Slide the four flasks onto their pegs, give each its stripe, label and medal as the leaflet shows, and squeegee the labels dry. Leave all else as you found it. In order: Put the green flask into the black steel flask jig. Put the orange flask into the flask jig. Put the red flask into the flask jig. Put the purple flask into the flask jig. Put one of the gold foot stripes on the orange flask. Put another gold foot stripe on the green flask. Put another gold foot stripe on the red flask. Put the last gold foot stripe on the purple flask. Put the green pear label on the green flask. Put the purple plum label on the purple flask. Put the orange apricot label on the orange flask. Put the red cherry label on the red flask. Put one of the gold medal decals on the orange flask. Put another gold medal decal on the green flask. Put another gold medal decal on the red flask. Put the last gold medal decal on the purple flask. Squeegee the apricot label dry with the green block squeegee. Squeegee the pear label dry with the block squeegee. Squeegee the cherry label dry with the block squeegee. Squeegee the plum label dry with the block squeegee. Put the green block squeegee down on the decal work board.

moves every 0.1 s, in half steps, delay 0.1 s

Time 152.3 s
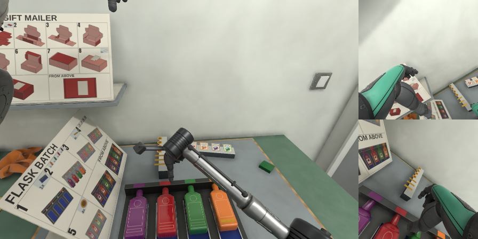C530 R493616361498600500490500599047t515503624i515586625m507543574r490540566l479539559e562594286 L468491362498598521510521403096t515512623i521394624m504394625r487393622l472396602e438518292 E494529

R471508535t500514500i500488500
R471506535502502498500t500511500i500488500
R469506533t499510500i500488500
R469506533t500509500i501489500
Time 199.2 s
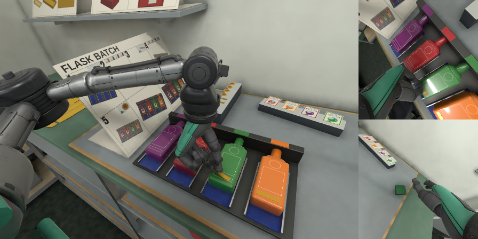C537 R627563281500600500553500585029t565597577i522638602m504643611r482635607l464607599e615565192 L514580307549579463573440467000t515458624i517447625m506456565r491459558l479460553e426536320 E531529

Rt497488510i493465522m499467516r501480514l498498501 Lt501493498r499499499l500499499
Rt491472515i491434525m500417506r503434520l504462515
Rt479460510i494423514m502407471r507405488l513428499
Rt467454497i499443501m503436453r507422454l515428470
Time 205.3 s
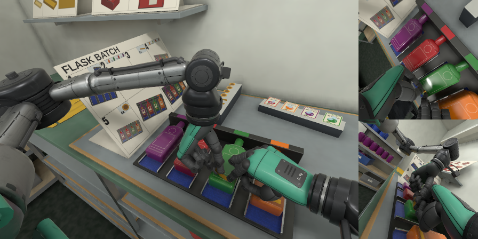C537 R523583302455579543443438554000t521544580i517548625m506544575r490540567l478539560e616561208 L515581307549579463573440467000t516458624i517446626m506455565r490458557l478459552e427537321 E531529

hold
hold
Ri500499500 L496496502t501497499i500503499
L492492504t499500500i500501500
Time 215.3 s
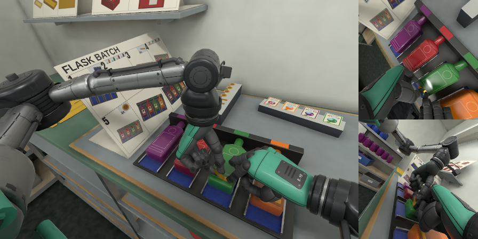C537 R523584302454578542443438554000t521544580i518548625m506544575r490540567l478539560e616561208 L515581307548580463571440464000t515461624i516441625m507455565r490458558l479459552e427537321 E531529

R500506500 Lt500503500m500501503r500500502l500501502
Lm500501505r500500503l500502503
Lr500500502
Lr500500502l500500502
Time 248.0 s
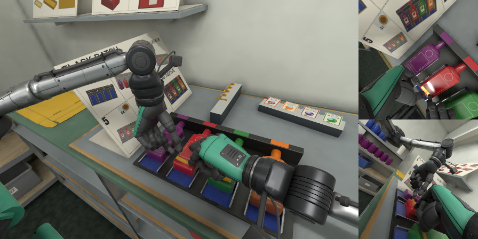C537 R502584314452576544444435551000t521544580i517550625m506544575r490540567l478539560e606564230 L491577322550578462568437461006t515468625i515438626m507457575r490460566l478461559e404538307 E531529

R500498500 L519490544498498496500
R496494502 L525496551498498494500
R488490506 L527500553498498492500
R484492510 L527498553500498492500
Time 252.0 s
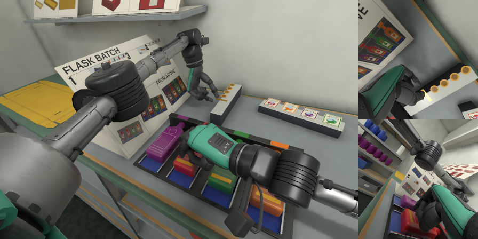C537 R497579317452576543443435551000t521544580i518548625m506544575r490540567l478539560e603564236 L525584389566564460554423466007t515469625i515438625m507457575r490460566l479461559e469537323 E531529

L502498498
L506498496
L506498496
L508498496
L508498496
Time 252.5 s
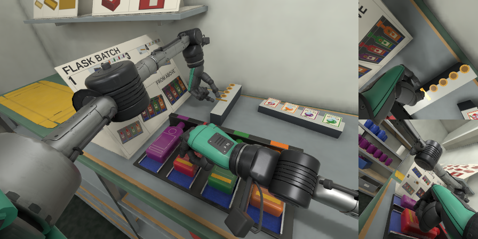C537 R497579317452576543443435551000t521544580i518548625m506544575r490540567l478539560e603564236 L526584389566564460554423466007t515469625i515438625m507457575r490460566l478461559e469537323 E531529

L508498496
L506498496
L504500496
L504500496
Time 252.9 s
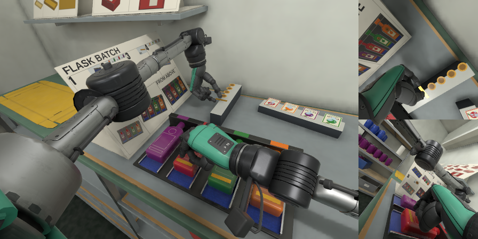C537 R497579317452576543443435551000t521544580i518548625m506544575r490540567l478539560e603564236 L528583388566564460554423466007t515469625i515438625m507457575r490460566l479461559e470537323 E531529

hold
hold
L500500498
hold
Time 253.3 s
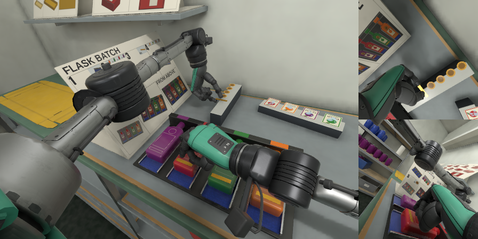C537 R497579317452576543443435551000t521544580i518548625m506544575r490540567l478539560e603564236 L529583388566564460554423466007t515469625i515438625m507457575r490460566l478461559e469538323 E531529

hold
Lt500494500i501504500
hold
Lt500494500i501504500
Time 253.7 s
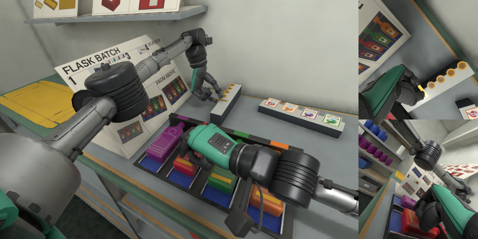C537 R497579317452576543443435551000t521544580i518548625m506544575r490540567l478539560e603564236 L529583388566564460554423466006t515468625i515438625m507457575r490460566l478461559e469538323 E531529

Lt500495500i500504500
Lt500495500i500504500
Lt500495500i500504500
Lt500496500i501505500
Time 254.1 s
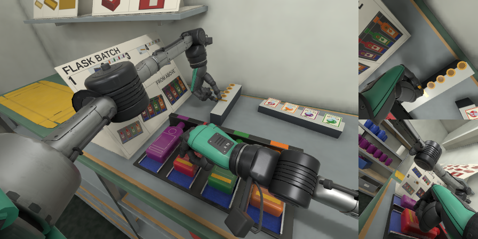C537 R497579317452576543443435551000t521544580i518548625m506544575r490540567l478539560e603564236 L529583388566564460554423466000t515461625i516444625m507457574r490460566l478461559e469538323 E531529

Lt500499500i501505500
Lt500495498i500504498m500500499
Lt500492497i500505498m500500497r500500497l500500497
Li500503498l501500497
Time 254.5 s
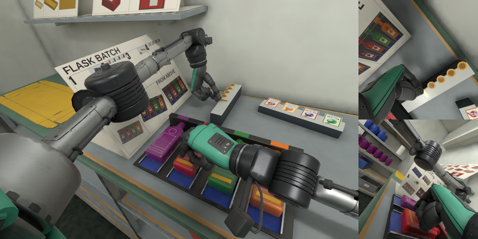C537 R497579317452576543443435551000t521544580i518548625m506544575r490540567l478539560e603564236 L528583388566564460554423466000t515460625i517447626m507457574r490460566l478461559e469538323 E531529

Lt501489497i501504498m500500497r500500497
Lm500500497r500500497l501499498
L502498498m500500497l500499498
L502496498498500500500m500500497r500499498
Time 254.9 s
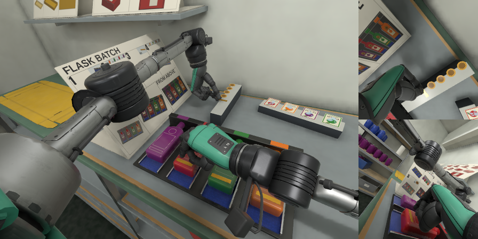C537 R497579317452576543443435551000t521544580i518548625m506544575r490540567l478539560e603564236 L529583388566564460554423466000t515460625i517449625m507457570r490460562l479461556e469538323 E531529

L502494498498500498500r500499498l500499498
L502492500498500496500
L498490500498498494500m500499498r500499499
L500488498496500494500
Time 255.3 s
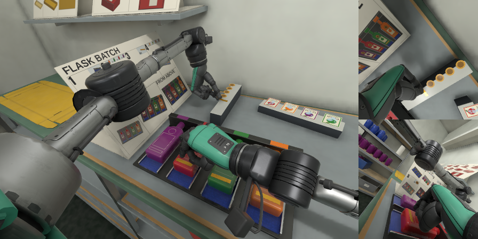C537 R497579317452576543443435551000t521544580i518548625m506544575r490540567l478539560e603564236 L529582387567562459553422467000t515459625i517449625m507457568r490459560l478459554e470537323 E532529

L500488498496500494500
L504488498
L502490498498500496500
L502490498496500496500
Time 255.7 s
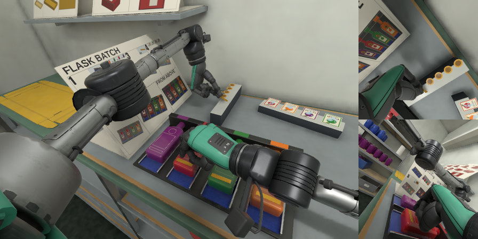C537 R497579317452576543443435551000t521544580i518548625m506544575r490540567l478539560e603564236 L529580387569559458550419469000t515459625i517449625m507456566r490459559l478459554e470537323 E532529

L500492498498500496500
L502492498
L500496498498500498500
hold
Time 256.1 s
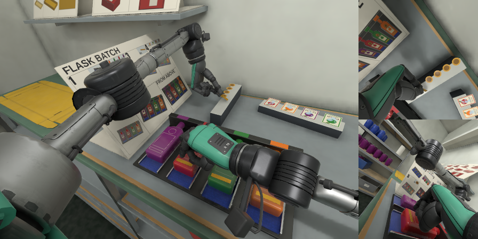C537 R497579317452576543443435551000t521544580i518548625m506544575r490540567l478539560e603564236 L530578387571556457548417470000t515459625i517449625m507456566r490459559l478459554e470536323 E532529

hold
hold
L496496492502500502500
L490494482t502491498i500502499m500500501
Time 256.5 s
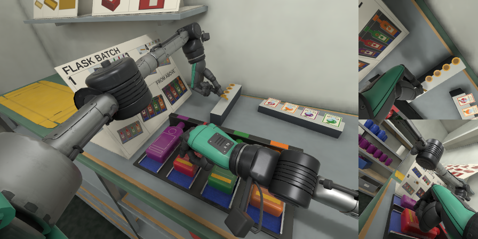C537 R497579317452576543443435551000t521544580i518548625m506544575r490540567l478539560e603564236 L530578386571555456547417471000t515459625i517449625m507456566r490459559l479459554e470536323 E532529

L485490474500498504500e426504510
Re502496502 L483488466500498506500r500500501l500501501e430500506
L481488456502498506500i500501499m500500501e430502500
L477482451502498506500e432498496
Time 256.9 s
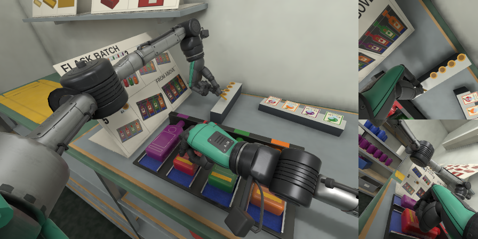C537 R497578317452576543443436551000t521544580i518548625m506544575r490540567l478539560e603563236 L527576381569558458551419471000t515459626i517449626m507456567r490459559l478459554e456536325 E532529

L471488447500498508500t502492497m500500501
L471494449500498508500r500500501l501500501
L471492453500500508500
L469494451500500508500
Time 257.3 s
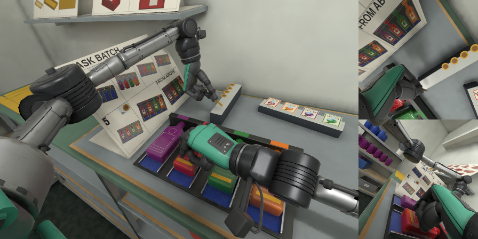C537 R497579317452576543443435551000t521544580i518548625m506544575r490540567l478539560e603563236 L521574371567563461555422470000t515459625i517448626m507456568r490459560l478460555e441537325 E531529

R496498502 L469492447500498506500t501492498m500501501
R492500504 L467494447502498506500
R488502506 L465494451502500508500
R486502506 L463494455500500508500
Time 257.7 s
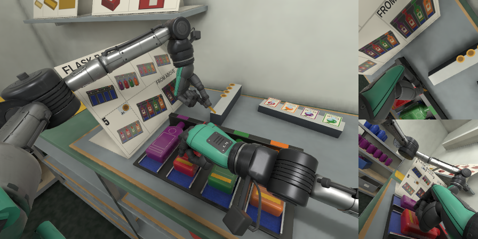C537 R497579318452576543443435551000t521544580i518548625m506544575r490540567l478539560e602563237 L514572360565567463560426470000t515459625i517448626m507457569r490459561l479460555e430538322 E532529

R486502508 L459494459e454492481
R484502510 L455496461500500504500
R482502510 L453498465500500504500
R482502510 L453500469500500504500
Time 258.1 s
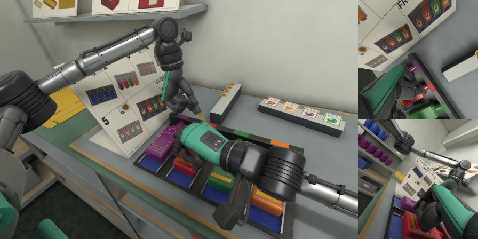C537 R493579320452576543443435551000t521544580i518548625m506544575r490540567l478539560e600565239 L505571350562570464563429470000t515459625i517448626m507457569r490459561l479460555e420536318 E532529

R484504510 L451502471500500504500
R484504510 L451500471500498504500
R484502508498502500500 L451502471500498504500
R486500508 L449504471500500504500
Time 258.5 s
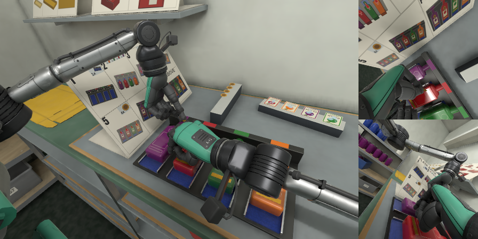C537 R489580322452576543443435551000t521544580i518548625m506544575r490540567l478539560e596566242 L494572344561572465565430470000t515459625i517448626m507457569r490459561l479460555e410537312 E532529

R488502506500500500500 L449504473500500504500
R490502506 L451504473500500504500
R492500504 L457506471
R494500504 L463508471500500502500
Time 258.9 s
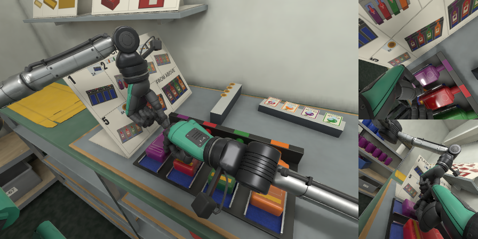C537 R487580324452577543444436552000t521544580i518548625m506544575r490540567l478539560e594567244 L483573338559574466567432470000t515459625i517448626m507457569r490459561l479460555e401537304 E531529

R496500502 L473512473500500504500
L483514476
L491512478
L492508482
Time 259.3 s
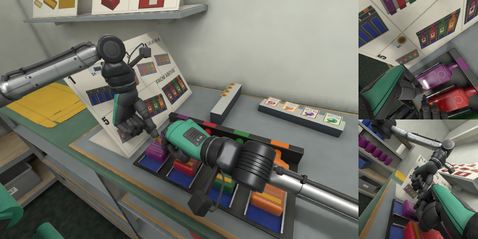C537 R486580324452577543444436552000t521544580i518548625m506544575r490540567l478539560e593567245 L477575333558575467569434470000t515459625i517448626m507457569r490459561l479460555e395537298 E531529

L494504490
hold
hold
hold
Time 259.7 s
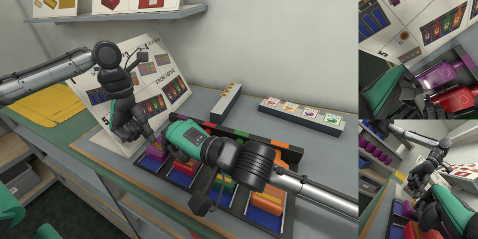C537 R486580324452577543444436552000t521544580i518548625m506544575r490540567l478539560e593567245 L475577330557575466569434470000t515459625i517448626m507457569r490459561l479460555e393537295 E531529

L500502498
L500504498
L500506498
L502506498
L500506498500502498500
